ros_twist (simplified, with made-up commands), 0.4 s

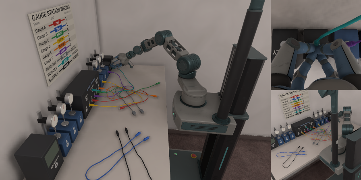R 665 -466 925, 84 3 -54, 36 72 59, 6, tips 0 -14 154, 8 0 151, 0 11 155, -7 0 154. Base. Camera 287 956 1566, 11 -85 -52, -99 -13 0

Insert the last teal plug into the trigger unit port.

twist: {linear: {x: 0.014, y: 0.003, z: -0.002}, angular: {x: 0.00, y: 0.00, z: 0.00}}
gripper: {position: 0.000}
thumb: {thumb_x: 0.000, thumb_y: 0.000, thumb_z: 0.000}
index: {index_x: -0.003, index_y: 0.000, index_z: -0.002}
middle: {middle_x: 0.000, middle_y: -0.002, middle_z: -0.005}
ring: {ring_x: 0.003, ring_y: 0.000, ring_z: -0.003}
cmd_vel: {linear: {x: 0.000, y: 0.000}, angular: {z: -0.002}}
